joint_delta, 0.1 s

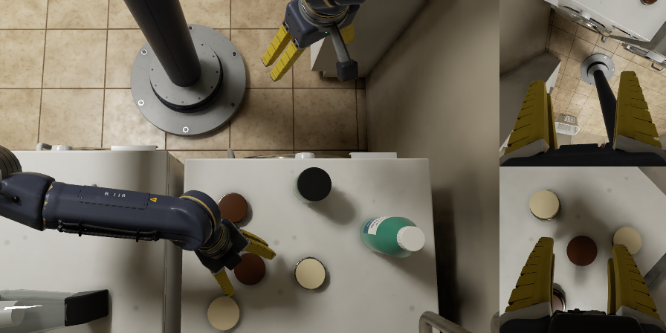R joints 76 25 -94 79 -148 62 -142, 800 -98 62, 60 15 -79, 24 -97 0, 92. L joints 105 42 -93 118 -113 111 -140, 495 182 286, 0 0 -100, 0 -100 0, 110. Camera 702 -39 934, -11 6 -99, 47 88 0

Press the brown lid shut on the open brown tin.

R498499500497501497499492 L500500500500500500500501
